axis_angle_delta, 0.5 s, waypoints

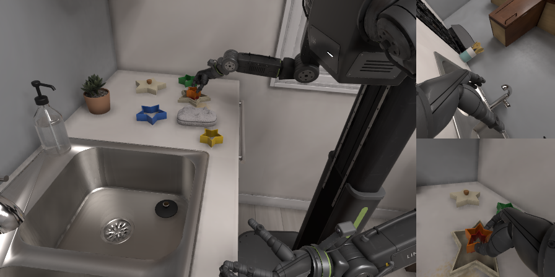R 438 -422 962, 47 27 -84, 48 -88 -1, 18, tips 13 18 104, 13 61 105, 5 37 53, -8 36 47, -18 35 43. L 346 409 1072, 84 -51 17, -52 -86 -3, 81, tips 13 10 103, 18 -89 104, 3 -89 105, -11 -90 102, -24 -88 86. Base. Camera 427 674 1472, -4 -82 -58, -100 2 5

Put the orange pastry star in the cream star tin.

right position: 0.0 0.1 -1.4; rotation: -0.66 0.35 0.67 0.3; gripper: 0.3; thumb: 0.1 1.5 -0.4; index: 0.2 -1.5 -0.4; middle: 0.0 0.0 0.0; ring: 0.0 -0.2 0.2; little: 0.0 0.0 0.0
left position: -0.1 0.0 0.0
base: 0.0 0.0 0.0
